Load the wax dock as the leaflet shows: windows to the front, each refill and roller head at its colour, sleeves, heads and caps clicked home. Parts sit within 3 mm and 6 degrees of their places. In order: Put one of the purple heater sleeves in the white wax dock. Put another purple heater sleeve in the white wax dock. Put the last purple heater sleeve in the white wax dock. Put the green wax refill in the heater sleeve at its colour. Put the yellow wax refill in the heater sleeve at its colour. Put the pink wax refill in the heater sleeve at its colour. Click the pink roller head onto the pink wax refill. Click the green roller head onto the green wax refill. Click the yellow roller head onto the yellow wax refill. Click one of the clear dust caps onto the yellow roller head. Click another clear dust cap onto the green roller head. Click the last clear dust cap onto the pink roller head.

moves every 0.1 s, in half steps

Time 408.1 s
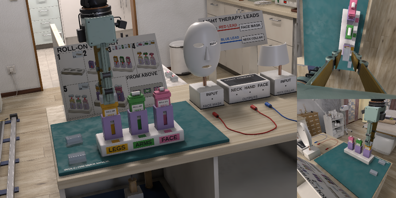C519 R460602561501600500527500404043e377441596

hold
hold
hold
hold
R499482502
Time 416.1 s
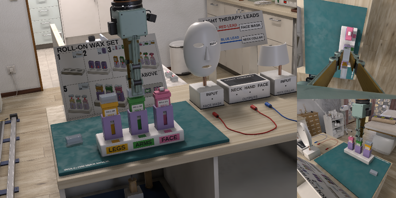C519 R482600567500600499528499404026e389450599

R499524502
hold
R500500500500500500500
hold
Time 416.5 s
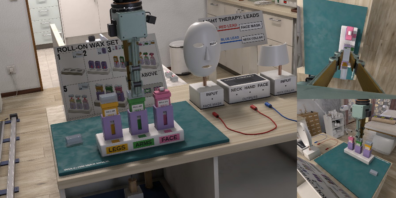C519 R482601567500600499528499404026e389450599

hold
hold
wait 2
R502502501501500498517
hold
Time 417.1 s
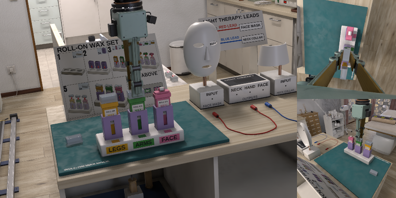C519 R482601567500600499528499404026e390450599

hold
hold
hold
hold
R500496500
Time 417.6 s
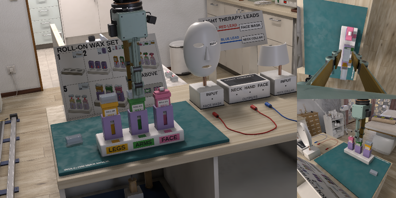C519 R482601567500600500528499404043e389450599

R500484500
R498468499
R490452501
R476446502
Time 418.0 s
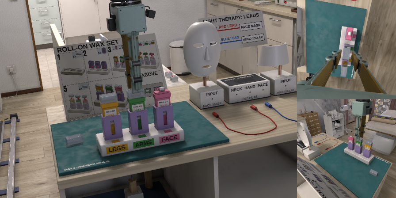C519 R481595567501600499528499404043e386448600

R441458510500498500500
R412478517499494502500
R394500520501494503500
R393516522501494503500
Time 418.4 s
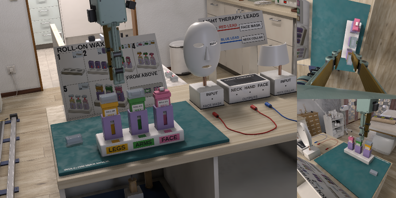C519 R465590570501600499531498405043e374437603

R394532520501494503500
R399540520501494503500
R406552515
R411562514501496505500
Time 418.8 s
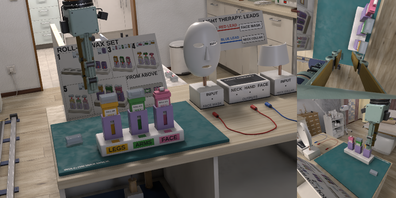C519 R444598574502600499534498406043e364431605

R421574513501496505500
R433584512501496503500
R447592511501496503500
R462594510
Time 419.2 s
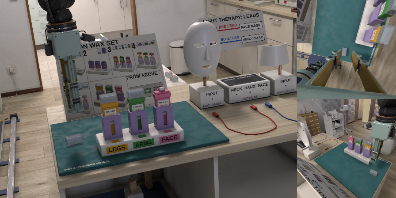C519 R431613576501600499537499407043e367434602

R479590504
R488578500
R494554499
R496532500
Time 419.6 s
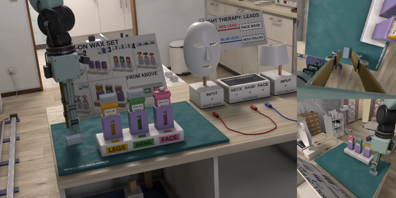C519 R427632577500600500537500407043e378442597

R497514501
hold
hold
hold
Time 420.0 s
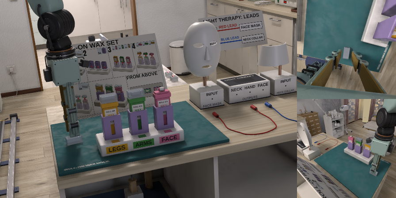C519 R426633577500600500537500407043e379443597

R500512500
R499526502
R499532502
R497528501
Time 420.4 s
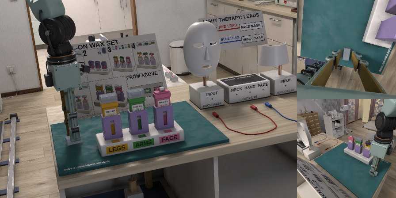C519 R426638577500600500537500407043e382445595

R498518499
R500510500498498499473
R499506502
R499504502500500500500
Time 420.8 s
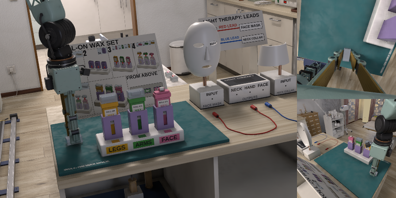C519 R426641577500600499538499408026e384447595

hold
hold
hold
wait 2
R501484498
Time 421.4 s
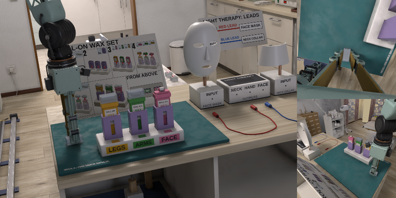C519 R426641577500600499538499407026e384447595

R504464498
R511434497
R524416498
R537406496501502503500
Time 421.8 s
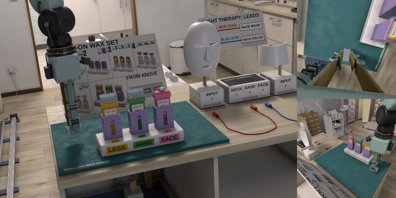C519 R428629577501600499538499407026e376440598

R547406495
R561412494502504501500
R572418495
R583426497500504500500
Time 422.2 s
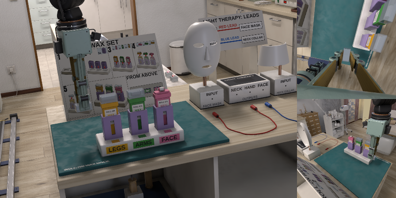C519 R440610576500600499536499407026e370435603

R590432496500504500500
R594438496501504498500
R596446493501504498500
R599454492499504497500
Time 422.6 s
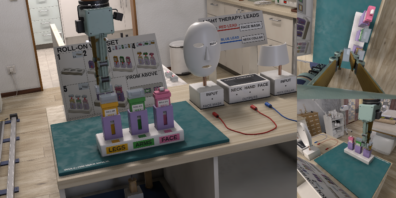C519 R456598575499600500533500406026e374437605

R605458493499504497500
R609466495499504497500
R610472494499506497500
R610486494500506496500
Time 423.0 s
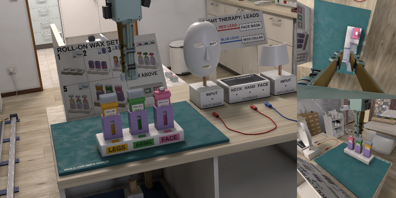C519 R480588574498600499530500405026e384445604

R609498495500504496500
R594520496500504496500
R573536498
R541538496
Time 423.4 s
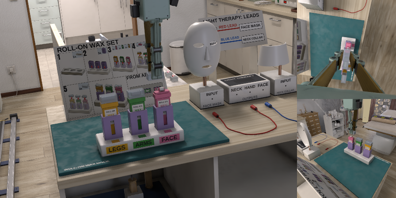C519 R499591573498600500527501404026e398457603

R520530498
hold
R500506500
hold
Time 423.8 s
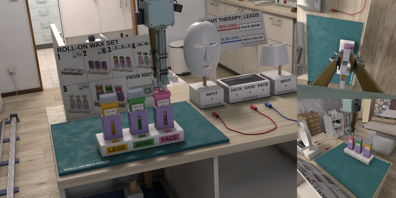C519 R502595573500600500527500404026e400459602

hold
hold
R501506498
R502510501
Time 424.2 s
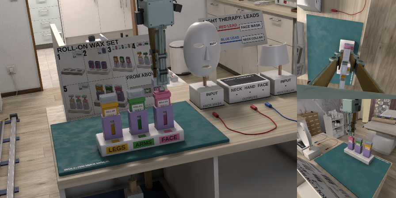C519 R502595573500600500527500404026e400459602

R502512501
R500510500
R498510499
R498512499
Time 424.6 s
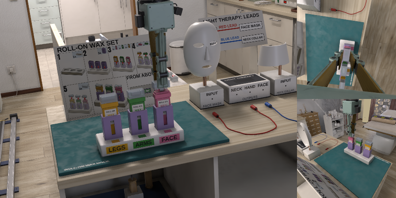C519 R502597573500600500527500404026e400460602

R500512500
R500512500
R500512500
R498512499
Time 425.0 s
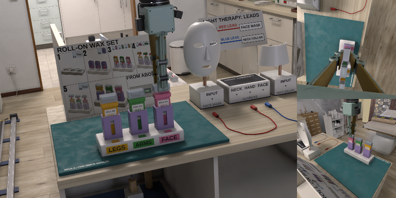C519 R502600573500600500527500404026e401461602

R498512499
R500514500
R500512500
R500514500
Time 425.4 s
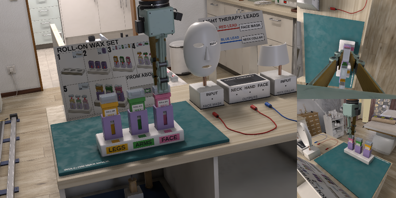C519 R502601573501600500527500404026e402461602

hold
hold
hold
R498508499500500500517
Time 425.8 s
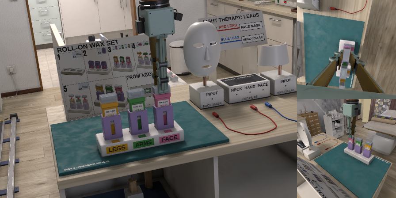C519 R502601573500600500527500404026e402461602

R498504499
R498502499
hold
hold
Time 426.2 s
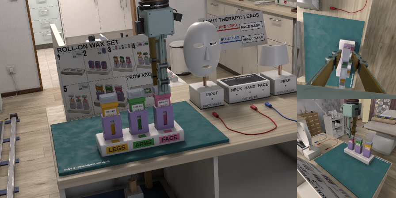C519 R502602572500600500527500404043e401461601

hold
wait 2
R501486503500500500540
R500468509500500500540
R497442521500500500540
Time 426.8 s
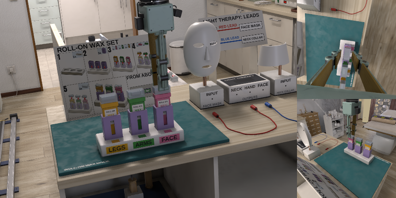C519 R501597574501600500527500404051e400460602

R492424534499500502540
R487414548499500502533
R484414553
R484430553
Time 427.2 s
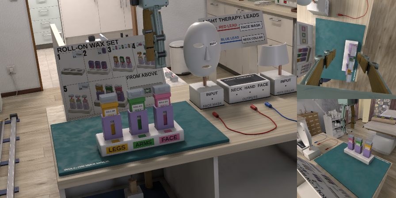C519 R499582582501600499527499404090e393451609

R485448547
R492480534
R495500520
hold
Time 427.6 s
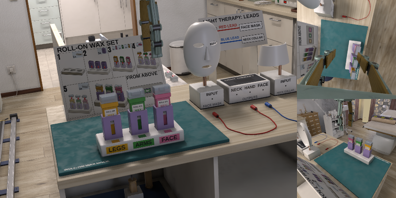C519 R497576590500600499527499404090e389447613

hold
hold
hold
hold
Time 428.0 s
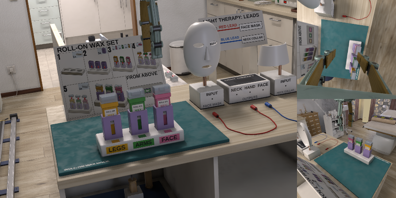C519 R497576589500600499527499404090e390447613

hold
hold
hold
hold
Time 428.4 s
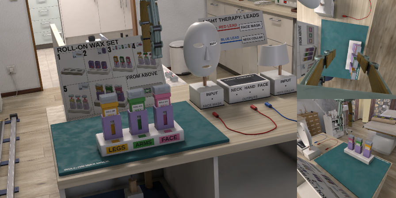C519 R497576589500600499527499404090e390447613

hold
hold
hold
hold
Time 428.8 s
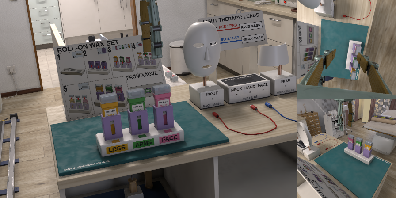C519 R497576589500600499527499404090e390447613

done
